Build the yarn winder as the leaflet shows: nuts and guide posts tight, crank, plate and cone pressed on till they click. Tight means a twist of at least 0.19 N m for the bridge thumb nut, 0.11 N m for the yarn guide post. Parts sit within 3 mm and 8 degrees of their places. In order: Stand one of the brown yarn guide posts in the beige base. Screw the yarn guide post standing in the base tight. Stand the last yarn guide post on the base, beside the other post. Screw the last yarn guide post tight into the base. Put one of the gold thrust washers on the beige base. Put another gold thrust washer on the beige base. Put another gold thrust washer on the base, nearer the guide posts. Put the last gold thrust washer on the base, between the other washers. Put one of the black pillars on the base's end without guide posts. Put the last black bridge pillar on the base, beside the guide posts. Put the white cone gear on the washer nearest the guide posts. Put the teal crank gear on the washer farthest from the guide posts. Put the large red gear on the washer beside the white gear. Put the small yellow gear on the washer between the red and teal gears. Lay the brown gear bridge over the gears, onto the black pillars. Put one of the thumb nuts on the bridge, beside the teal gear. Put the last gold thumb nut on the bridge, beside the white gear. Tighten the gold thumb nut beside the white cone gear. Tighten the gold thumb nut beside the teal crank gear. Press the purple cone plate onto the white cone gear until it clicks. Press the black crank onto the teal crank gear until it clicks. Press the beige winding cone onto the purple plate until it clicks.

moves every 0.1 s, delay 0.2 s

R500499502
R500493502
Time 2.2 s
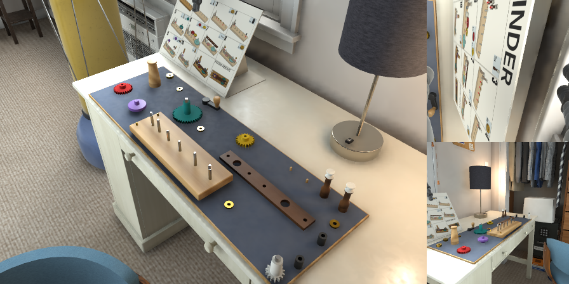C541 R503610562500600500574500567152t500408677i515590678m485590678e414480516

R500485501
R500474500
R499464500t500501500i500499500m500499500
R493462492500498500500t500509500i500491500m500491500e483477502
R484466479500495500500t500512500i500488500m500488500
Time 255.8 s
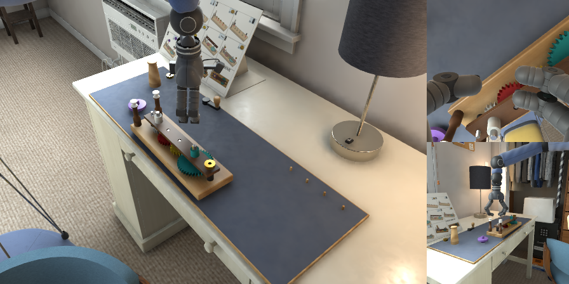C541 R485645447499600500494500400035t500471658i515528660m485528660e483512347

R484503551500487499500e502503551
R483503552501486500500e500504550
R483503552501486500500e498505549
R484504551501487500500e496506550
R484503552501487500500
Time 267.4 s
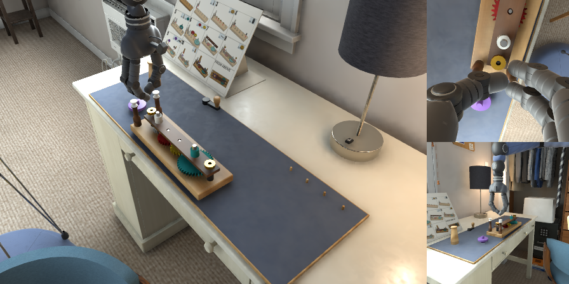C541 R456631454500600500433500426000t500511672i515522684m485521684e483505358

Rt500526482i500483498m500484498
Rt500524483i500484498m500485498
R498499500500498500500t500522485m500484498
R496499500500484500500t500523484e499496500
R494498500500470500500t500521486m500484498
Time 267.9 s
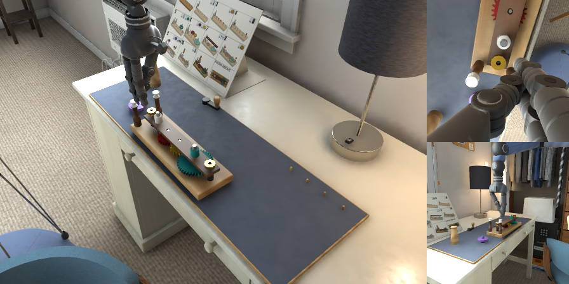C541 R456631454500600500433500426000t500525674i515530691m485530692e483505358

R494497500500463500500t500521485
R494498499500462500500t500519487
R495499499500462500500t500521485e499495499
R495499500500462500500t500520486e498493502
R494498501500461500500t500521485
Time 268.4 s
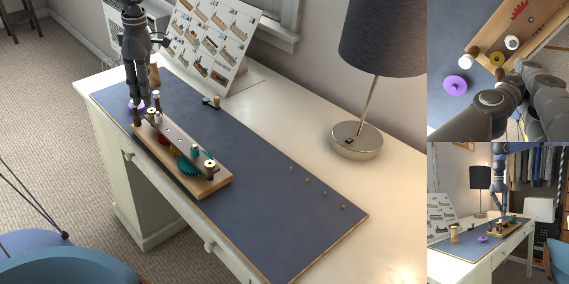C541 R454631454499600500484500401000t500526674i515531691m485531692e482503359

R494498500500461500500t500519487
R495498500500462500500t500521485
R495499500500462500500t500519487e499495500
R495499500500462500500t500521485e499495500
R494498500500462500500t500519487e499496499
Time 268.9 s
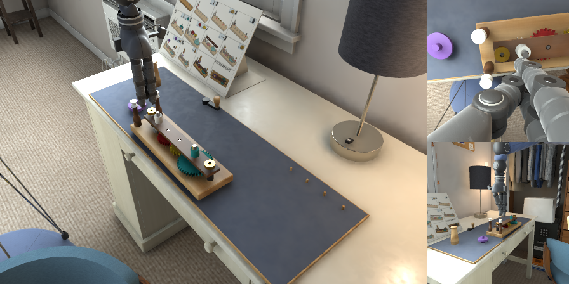C541 R452631454499600500554500416000t500526674i515531691m485531692e481500360

R494499500500462500500t500521485e499496500
R495500500500462500500t500519487e499497501
R495501500500462500500t500521485e500499500
R495502500500463500500t500519487e500499500
R496505500500473500500t500521485e501502501
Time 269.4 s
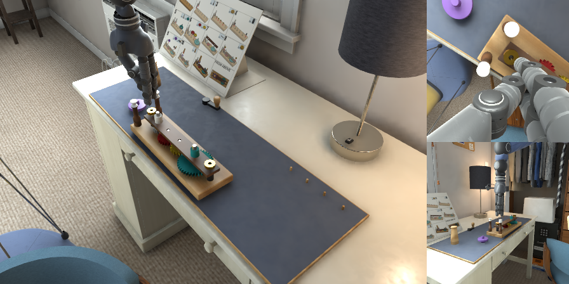C541 R450631453500600499598500478000t500526674i515531691m485531692e480496362

R496508500500484500500t500519487e502505501
R497506500500492500500t500521485
Rt500519487
R499499501t500521485
Rt500519487
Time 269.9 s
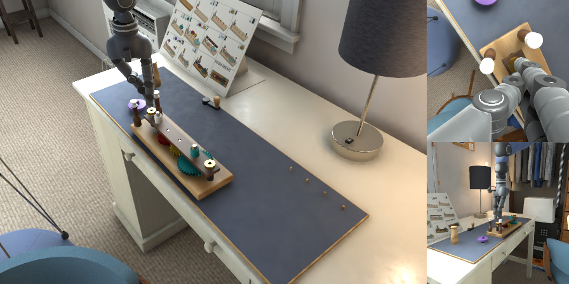C541 R449634453500600499600500508000t500526674i515531691m485531692e480497364

R499500501t500521485
R499505502t500519487
R499510502t500521485
R498512502t500519487
R498510501t500521485
R498508500t500519487
R497507501500503500500t500521485
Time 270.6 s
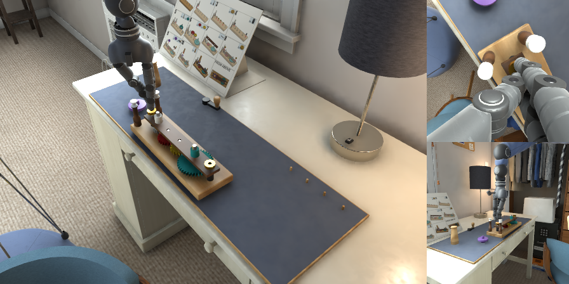C541 R449638454500600499600500507000t500526674i515531691m485531692e481500365

R497506505500519500500t500519487
R497506510500535500500t500521485e503512507
R500507512500543501500t500519487e503513507
R502506512500545501500t500521485m500483498e504514503
R505506511501545502500t500519487i500482498e504516499
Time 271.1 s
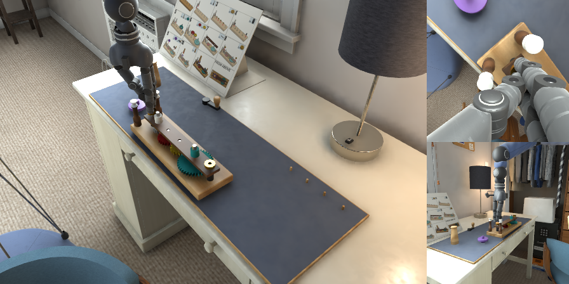C541 R449641456501600500598499481000t500526674i515531691m485532692e482503369

R506506510502545502500t500521485e504517495
R508506508502545502500t500519487i500483498e504518493
R509506507502545502500t500520485i500484498m500481498e504518491
R510506505502545501500t500518487m500478497e505518487
R511506502502545501500t500521485m500479498e504517486
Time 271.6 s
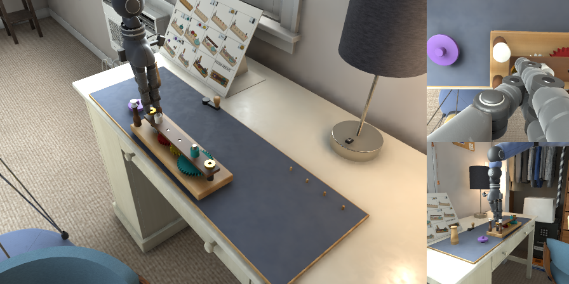C541 R453641462501600498545498411000t500527673i515532692m485533692e483507372

R511506500503545500500t500520486m500478497
R510506499503545500500t500522484i500483498m500480497
R510506497503545500500t500519487m500485498
R509506495503545500500t500521485i500483498m500486498e502516481
R508506493502546499500t500518487i500483498m500483498e502514481
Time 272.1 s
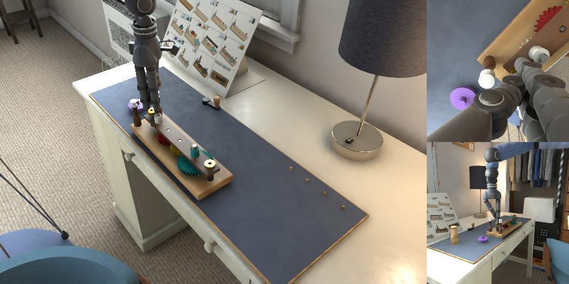C541 R459641462500600498472498404000t500527674i515532692m485533692e484512369

R507506492502545498500t500520486m500481498e502515480
R505506491502545498500t500518487m500477497e502516478
R503506489502546498500t500520485m500476497e501514478
R501506489501546498500t500518487m500473496e499499485
R500506489501546497500t500521485m500477496e498494489
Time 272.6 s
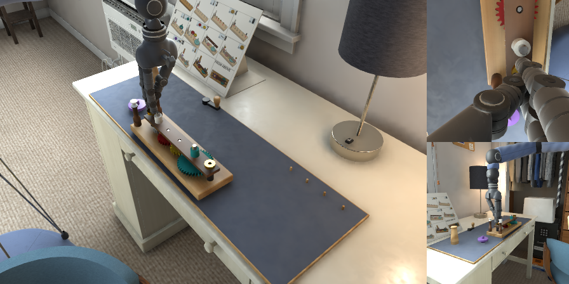C541 R464641457498600499407498463000t500527673i515532692m485532692e485517359

R498506489500546497500t500520486m500485498e499501488
R496506489500546498500t500522484m500487498e500510486
R495506489500545498500t500519487m500488499e500512488
R493506490499545497500t500520485m500485498e501511491
R490506492499546498500t500518487m500485498e501512493
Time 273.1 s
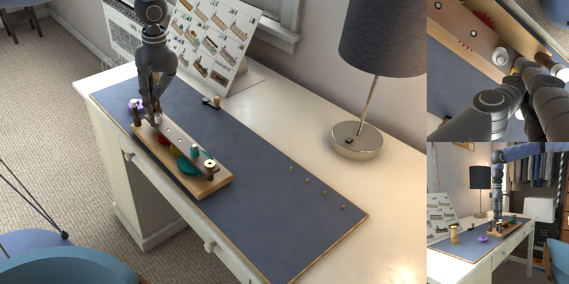C541 R463641450498600501410498544000t500527673i515531692m485531691e484517351

R489506494498546498500t500520485m500487499e502511496
R488506495498546498500t500520486i500484498m500489499e501509502
R487506496498546499500t500522484e501510503
R487507499498546499500t500520486i500483498m500492499e502509506
R486507501498546500500t500521485i500484498m500491499e502509510
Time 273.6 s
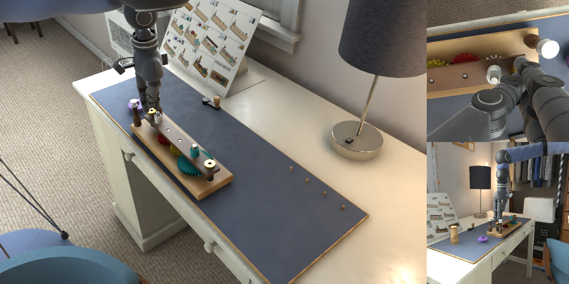C541 R459641447500600502463498593000t500526674i515530692m485531692e484520347

R486507503497546500500t500519486i500485498m500490499
R487507504497545501500t500521485m500489499
R488507506498545501500t500519487e502510514
R489507507498542501500t500521485i500485498m500490499e503508512
R493506505498527501500t500519487i500484498m500488499
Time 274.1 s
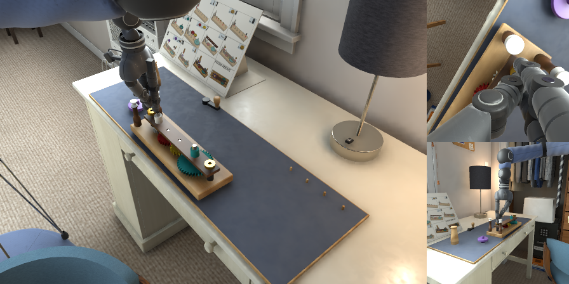C541 R452641447501600502545498589000t500527674i515530692m485531692e485523349

Rt500520486
R498506500498502502500t500519487
Rt500521485
Rt500519487i500484498
R500502501t500521485e500497502
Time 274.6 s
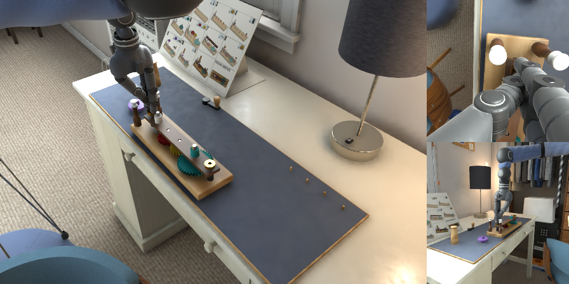C541 R450641449502600501577498564000t500527673i515530692m485532692e485524353

R501498502498498502500t500519487e499488503
R503496500498490501500t500521485e498482502
R504494497499480501500t500518487e497484497
R505494495500469500500t500520485i500482498e497489492
R506497494500461500500t500518488i500483498e498495490
